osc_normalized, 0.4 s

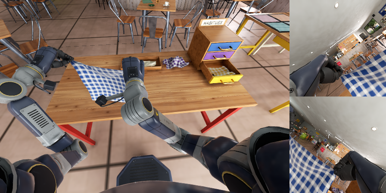R 474 23 355, 75 3 -66, 66 2 75, 0, tips 14 45 124, 21 52 126, 4 49 126, -11 45 120, -27 49 109. L 559 298 359, 72 -22 -66, -63 19 -75, 0, tips 17 -49 123, 25 -54 127, 4 -41 123, -13 -47 122, -28 -49 109. Base. Head -6 54. Camera 105 -6 663, 58 -6 -81, -10 -100 0

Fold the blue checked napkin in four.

[-0.103, 0.385, 0.047, -0.001, 0.008, -0.085, 1.00, 0.000, 0.000, 0.000, 0.000, 0.000, 0.000, 0.000, 0.000, 0.000, 0.000, 0.000, 0.000, 0.000, 0.000, 0.000, 0.094, 0.328, 0.036, 0.005, 0.011, -0.042, 1.00, 0.000, 0.000, 0.000, 0.000, 0.000, 0.000, 0.000, 0.000, 0.000, 0.000, 0.000, 0.000, 0.000, 0.000, 0.000, 0.000, 0.000, 0.000, 0.000, 0.000]
